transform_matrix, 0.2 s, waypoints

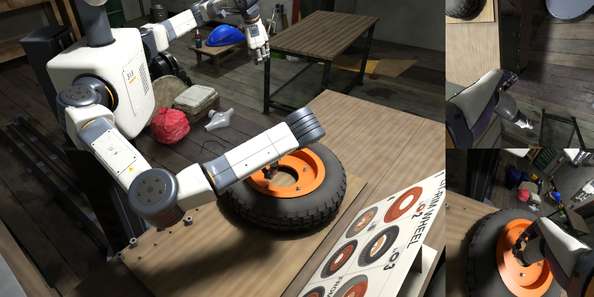R 533 -215 131, 0 0 -100, -55 83 0, 5, tips 15 32 124, 16 58 125, 7 45 62, -10 43 56, -22 42 51. L 461 407 226, 4 73 -69, -27 67 69, 96, tips 15 12 123, 21 -105 124, 4 -106 125, -13 -107 121, -28 -104 103. Base. Camera 543 -835 700, -15 77 -62, 99 14 -7
right matrix: -0.832 -0.554 -0.002 0.533 -0.554 0.832 0.002 -0.215 0.001 0.003 -1.000 0.131; gripper: 0.005; thumb: 0.015 0.032 0.124; index: 0.016 0.058 0.125; middle: 0.007 0.045 0.062; ring: -0.010 0.043 0.056; little: -0.022 0.042 0.051
left matrix: -0.963 -0.265 0.038 0.461 -0.156 0.668 0.727 0.407 -0.218 0.695 -0.685 0.226; gripper: 0.096; thumb: 0.015 0.012 0.123; index: 0.021 -0.105 0.124; middle: 0.004 -0.106 0.125; ring: -0.013 -0.107 0.121; little: -0.028 -0.104 0.103
base: 0.000 0.000 0.000

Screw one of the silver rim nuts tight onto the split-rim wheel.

right matrix: -0.832 -0.554 -0.002 0.533 -0.554 0.832 0.002 -0.215 0.000 0.002 -1.000 0.108; gripper: 0.000; thumb: 0.017 0.045 0.120; index: 0.019 0.045 0.121; little: -0.021 0.041 0.051
left matrix: -0.963 -0.265 0.038 0.461 -0.156 0.668 0.727 0.408 -0.218 0.695 -0.685 0.226; index: 0.021 -0.106 0.124; ring: -0.012 -0.107 0.121; little: -0.028 -0.104 0.102
